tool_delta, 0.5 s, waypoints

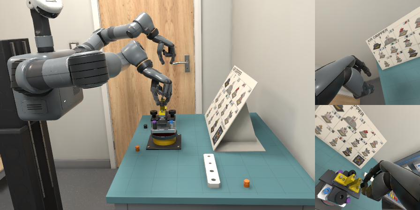R 1 276 979, -5 98 -17, 97 0 -26, 3, tips 17 33 124, 25 59 125, 6 45 64, -14 43 56. L 38 163 1315, 0 100 0, -98 0 -22, 12, tips 17 -27 123, 25 -66 125, 6 -44 75, -13 -41 67. Base. Camera 467, -2 28 96, 100 6 0

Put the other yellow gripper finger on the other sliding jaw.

R502500509500500500497t504520493i498481492m500500500r500500500 L500500500500500500499t500500500i500500500m500501500r500500500 B500500500
